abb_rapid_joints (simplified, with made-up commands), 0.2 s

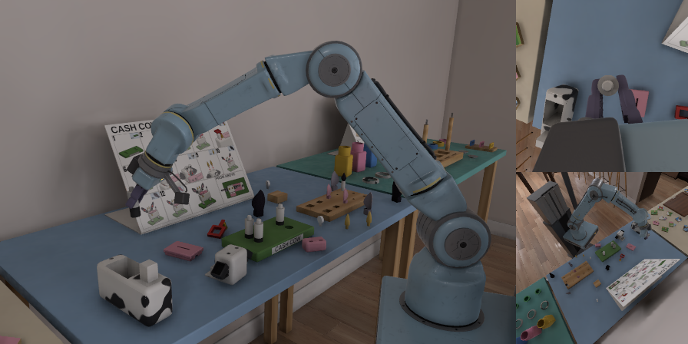R joints -13 34 -1 85 -12 33 1, 710 136 146, 54 8 -84, 10 -99 -3, 19. Torso joints 404. Base. Camera 191 893 461, 29 -92 -27, -95 -31 2
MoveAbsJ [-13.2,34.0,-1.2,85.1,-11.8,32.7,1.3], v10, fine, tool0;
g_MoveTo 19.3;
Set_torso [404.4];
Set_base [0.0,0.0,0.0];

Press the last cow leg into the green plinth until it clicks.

MoveAbsJ [-19.3,27.7,-11.3,96.6,-14.1,30.1,13.3], v400, fine, tool0;
g_MoveTo 9.7;
Set_base [0.0,-0.1,0.0];
